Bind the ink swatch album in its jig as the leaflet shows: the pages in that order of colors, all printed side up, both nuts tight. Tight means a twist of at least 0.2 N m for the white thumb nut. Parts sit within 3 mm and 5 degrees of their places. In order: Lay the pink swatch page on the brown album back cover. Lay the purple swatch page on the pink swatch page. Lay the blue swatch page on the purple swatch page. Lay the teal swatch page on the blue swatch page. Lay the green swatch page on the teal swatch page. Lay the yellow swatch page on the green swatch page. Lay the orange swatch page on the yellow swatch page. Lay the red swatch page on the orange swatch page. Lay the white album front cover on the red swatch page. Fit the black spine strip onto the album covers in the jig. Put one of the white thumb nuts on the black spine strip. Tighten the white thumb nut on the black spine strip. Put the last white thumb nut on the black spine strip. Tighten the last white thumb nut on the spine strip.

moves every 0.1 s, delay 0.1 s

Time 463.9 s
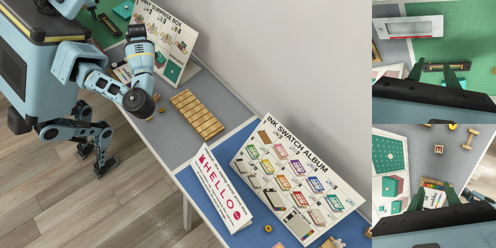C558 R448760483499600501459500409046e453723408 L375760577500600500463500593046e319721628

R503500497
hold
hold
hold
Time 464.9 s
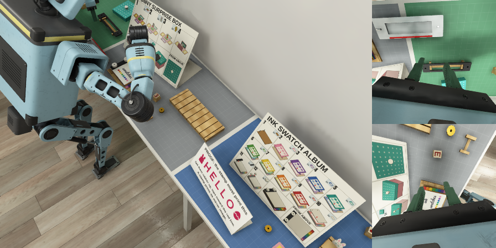C558 R449760481500600500459500409046e453725407 L375760577500600500463500593046e319721628

done
